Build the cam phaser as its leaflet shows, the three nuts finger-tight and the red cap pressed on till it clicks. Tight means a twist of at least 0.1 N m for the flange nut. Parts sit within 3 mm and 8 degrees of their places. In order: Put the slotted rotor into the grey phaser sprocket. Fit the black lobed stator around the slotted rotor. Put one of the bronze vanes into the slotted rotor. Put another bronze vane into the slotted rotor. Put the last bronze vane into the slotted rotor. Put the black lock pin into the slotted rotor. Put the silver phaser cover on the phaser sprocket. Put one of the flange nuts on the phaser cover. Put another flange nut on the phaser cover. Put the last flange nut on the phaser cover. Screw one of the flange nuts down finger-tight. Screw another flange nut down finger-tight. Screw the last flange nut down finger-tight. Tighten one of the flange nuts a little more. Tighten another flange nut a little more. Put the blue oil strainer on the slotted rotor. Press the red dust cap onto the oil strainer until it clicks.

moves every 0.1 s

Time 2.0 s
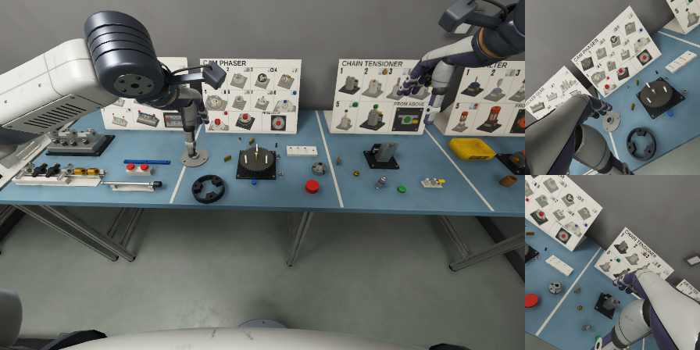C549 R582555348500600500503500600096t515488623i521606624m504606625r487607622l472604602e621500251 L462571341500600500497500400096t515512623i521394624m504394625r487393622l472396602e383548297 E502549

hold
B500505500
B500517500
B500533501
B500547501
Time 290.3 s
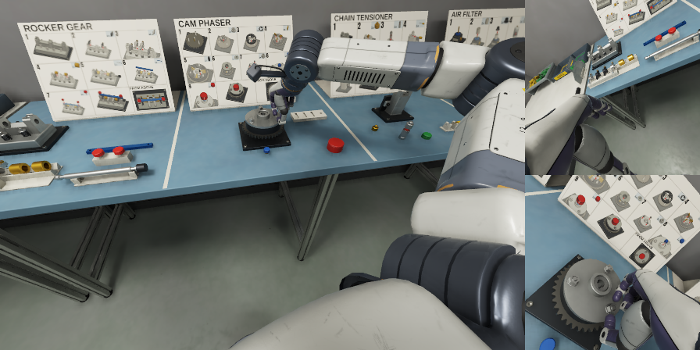C545 R511579384500600499477501597011t517528607i518566608m506543574r490540566l479539560e593530327 L368554253500600500551500414096t515512623i521394624m504394625r487393622l472396602e374549161 E469546

hold
Ri500495500
Ri500495500
Rt500501500i500495500
Rt500497500i501495500
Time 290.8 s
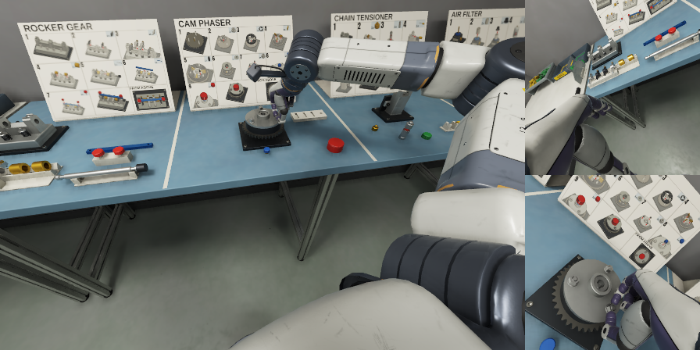C545 R510579384500600499477501597003t517533607i518559609m507543574r490540566l479539560e593530327 L368554253500600500551500414096t515512623i521394624m504394625r487393622l472396602e374549161 E469546

Rt501502498i501496497l500500499
Rt501511494i502489493m500500497r500500497l500500498
Rt502519489i504483487l501500497
Rt502519489i504481486m500500497r500500497
Rt503520489i505479486m500500497r500500497l501501497
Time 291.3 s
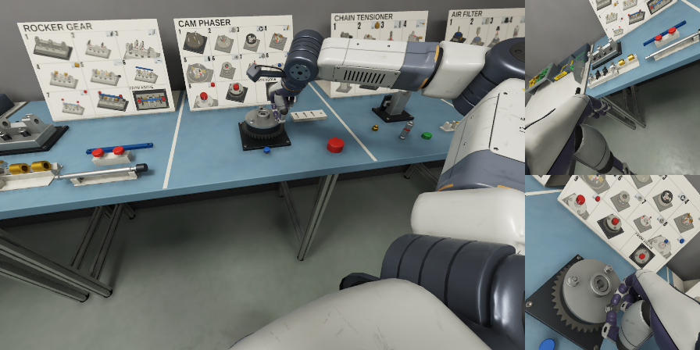C545 R511579384500600499477501597002t518534606i518559608m507543571r490540563l479539557e593530327 L368554253500600500551500414096t515512623i521394624m504394625r487393622l472396602e374549161 E469546

R500500499500501500500m500500497r500500497
R500500499500503500500i505479485m500500497r500500497l500500498
R500500499500506500500m500500497r500500497l500500498
R500500499500510500500
R500500499500517500500t503519488m500500497r500501497l500501498
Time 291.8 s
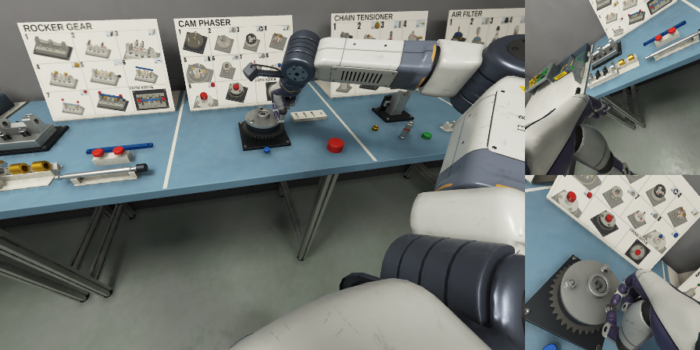C545 R511579384500600500488500599002t517534606i518559609m507543567r490540559l479540554e592529328 L368554253500600500551500414096t515512623i521394624m504394625r487393622l472396602e374549161 E469546

R500500499500523500500
R500500499499526500500m500500497l500501498e480486508
R500500499499527500500
R500500499500526500500m500501498r499501499l500501499
R500500499500526499500
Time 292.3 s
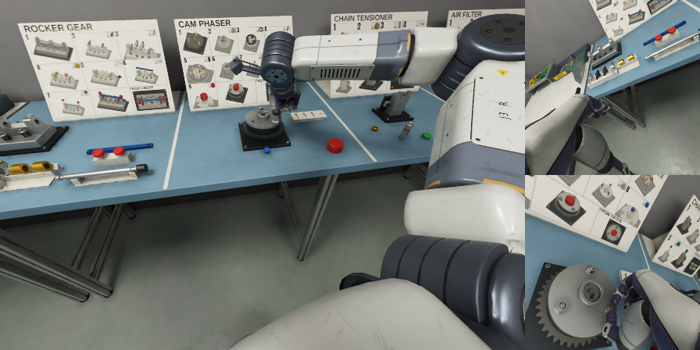C545 R511579384499600500533500595002t517534606i518559609m507544563r490541557l478541551e583524332 L368554253500600500551500414096t515512623i521394624m504394625r487393622l472396602e374549161 E469546

R499500499500527499500
R499501499500527500500m500501500r500502499e474490507
R499501499500526500500
R499501499499526500500
R499501499499526500500
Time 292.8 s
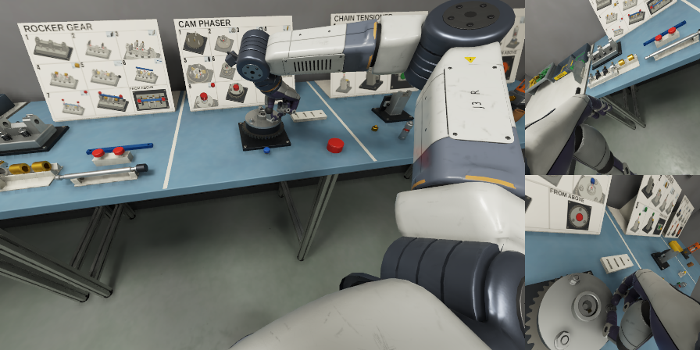C545 R510579384500600500573500569002t517534606i518558608m507545563r490543556l478542551e570520335 L368554253500600500551500414096t515512623i521394624m504394625r487393622l472396602e374549161 E469546

R499501499500525500500
R499501499500519500500
R499501499499513500500
hold
R499501500500502500500
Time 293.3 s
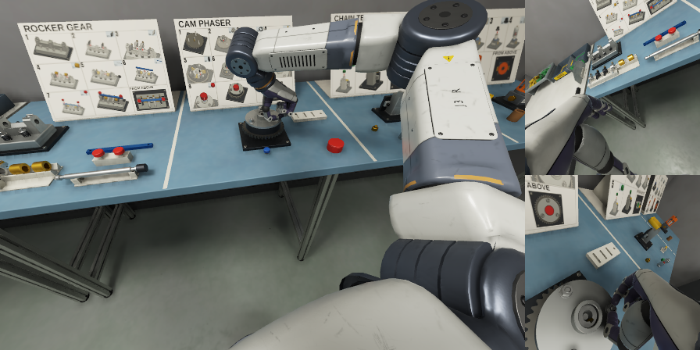C545 R510579383500600500587501549003t515534606i518558608m507545563r490543556l478542551e563520337 L368554253500600500551500414096t515512623i521394624m504394625r487393622l472396602e374549161 E469546

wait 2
Rt504515492i504483490
Rt501505497i501494497
Rt500499500i500501500
Rt500496500i500503500
Rt500494501i499505500
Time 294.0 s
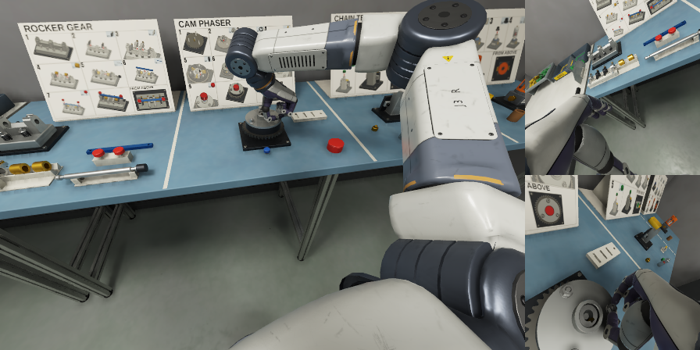C545 R510579383500600500587500549006t515532606i518560608m507545563r490543556l478542551e563520338 L368554253500600500551500414096t515512623i521394624m504394625r487393622l472396602e374549161 E469546

R500500500t501492502i499508500m500499505r500498504l501498502
Rt502497500i499506499m500499506r500499504l500499503
Ri500503499m500500506r500498507l501498506
Ri500500499m500500506r500500504
R500499500t501501500i500499500m500499505r500500504l500500503
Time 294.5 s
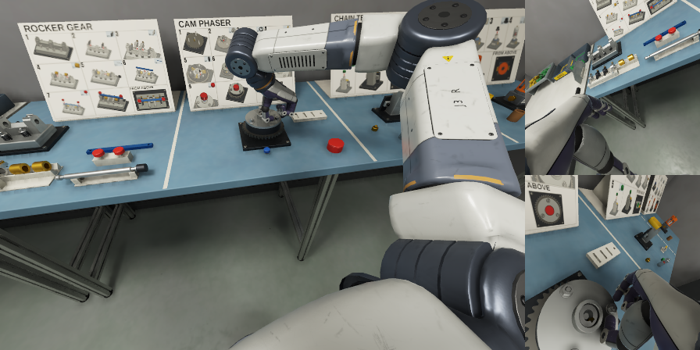C545 R510579383500600500587500549013t517527606i517567607m507544571r490541563l479539557e563520338 L368554253500600500551500414096t515512623i521394624m504394625r487393622l472396602e374549161 E469546

R500498500r500500502l500500502
R500494500m500500502r500500502l500500502e499494498
R500490500
R500488500r500499501
R500488500r500499501
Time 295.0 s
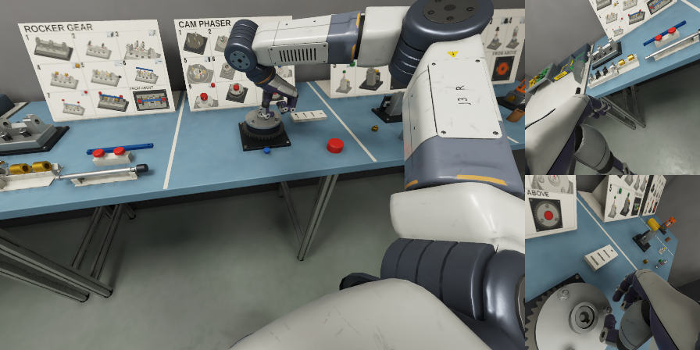C545 R510575383500600500587500549012t517528607i517566608m507544574r490541565l479539559e563518337 L368554253500600500551500414096t515512623i521394624m504394625r487393622l472396602e374549161 E469546

R500492500
R500497500
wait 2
R492496499500497500500
R485492498500492500500
R483492498500480500500
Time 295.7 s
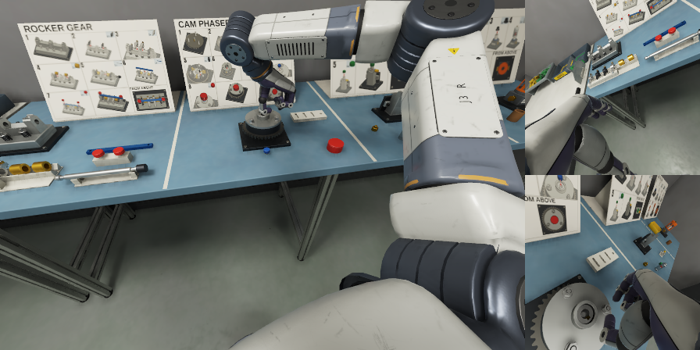C545 R507572383499600500585501553012t517528607i517566608m507544574r490540566l479540559e561517336 L368554253500600500551500414096t515512623i521394624m504394625r487393622l472396602e374549161 E469546

R486496498500469500500
R490499499500463500500e522501494
R490500499500462500500e524502494
R490500499500462500500e526506494
R489499499500462501500e526509495
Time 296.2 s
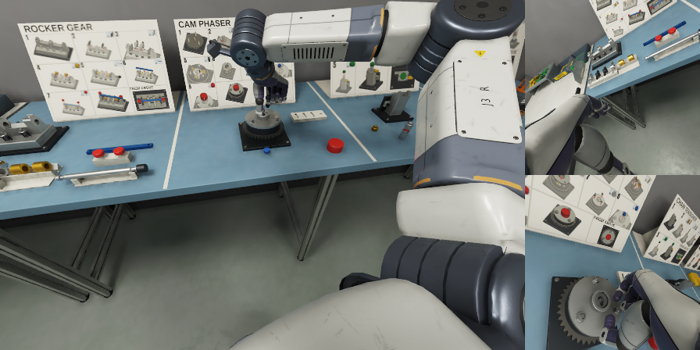C545 R501571382500600499537500593012t517528607i517566608m507544574r490540566l479540559e571518334 L368554253500600500551500414096t515512623i521394624m504394625r487393622l472396602e374549161 E469546

R490500499500462501500e526512495
R491500499500462501500e525514495
R492501499500461500500e523515495
R492501499500461500500e520514495
R492501499500461501500e517514496
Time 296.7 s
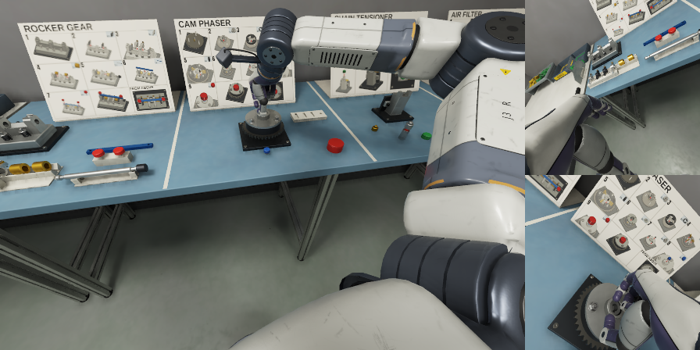C545 R496571382501600500468501595012t517528607i517566608m507544574r490540566l479540559e583524332 L368554253500600500551500414096t515512623i521394624m504394625r487393622l472396602e374549161 E469546

R493501499500462501500
R494501500500462501500
R495502500499462501500
R495502500499462501500
R495503500500463500500
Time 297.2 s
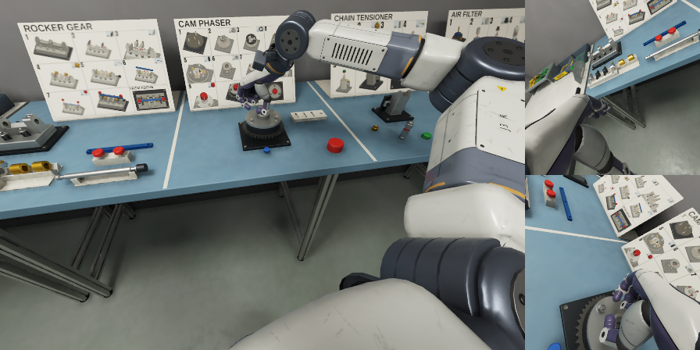C545 R493571381500600499415501553012t517528607i517566608m507544574r490540566l479540559e586531332 L368554253500600500551500414096t515512623i521394624m504394625r487393622l472396602e374549161 E469546

R495504500500469500500e491506507
R496505500500477500500
R498504500500487501500
hold
hold
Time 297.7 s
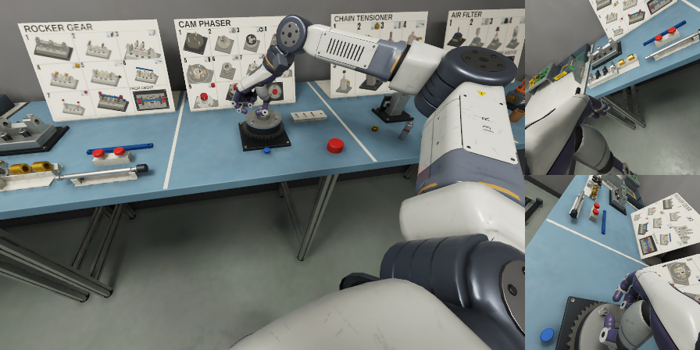C545 R491573381500600500402500520012t517528607i517566608m507544574r490540566l479540559e583534335 L368554253500600500551500414096t515512623i521394624m504394625r487393622l472396602e374549161 E469546

hold
R500507500500498499500
R500514500500495499500
R500516500
R500511500500498500500
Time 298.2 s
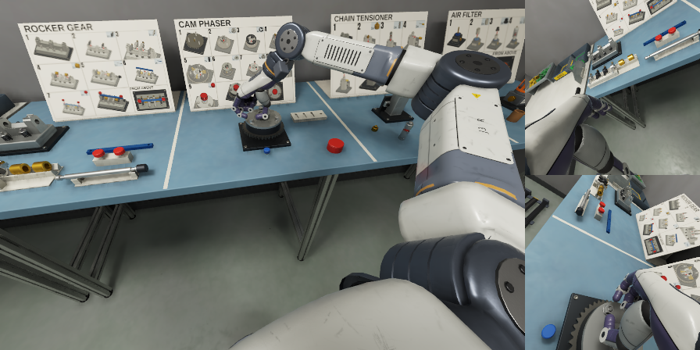C545 R491578381501600500401501516012t517528607i517566608m507544574r490540566l479540559e583536335 L368554253500600500551500414096t515512623i521394624m504394625r487393622l472396602e374549161 E469546

R500506500
hold
hold
Rt500505500i501495500
hold
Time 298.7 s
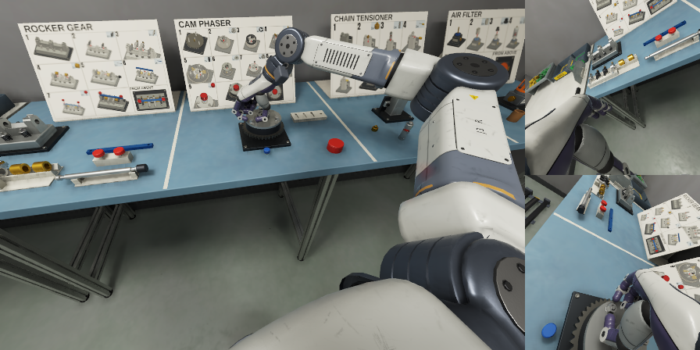C545 R491579381501600500401501515009t518530607i518564608m507544574r490540566l479540559e583536335 L368554253500600500551500414096t515512623i521394624m504394625r487393622l472396602e374549161 E469546

Ri501495500
Ri500495500
Ri500495500
Rt500499500i500495500
Rt501502498i501497498
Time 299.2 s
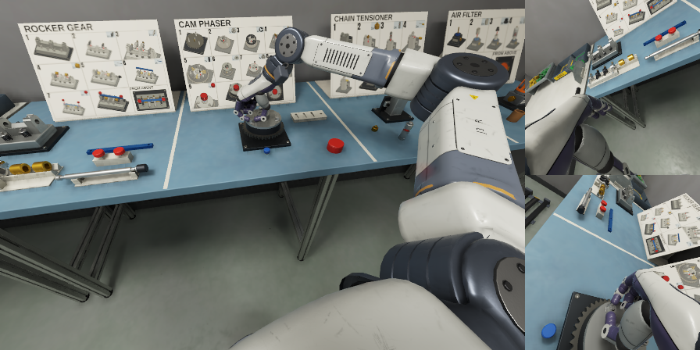C545 R491579381501600500401501515004t517532607i518558609m507544574r490540566l479540559e583536335 L368554253500600500551500414096t515512623i521394624m504394625r487393622l472396602e374549161 E469546

Rt501510493i502490493m500500497r500500498l500500498
Rt502518489i504484488r500500497
Rt502519489i504482487m500500497l501500497
Rt502520489i504480487m500500497r500500497
R501500499500501500500m500500497r500500497l501501498
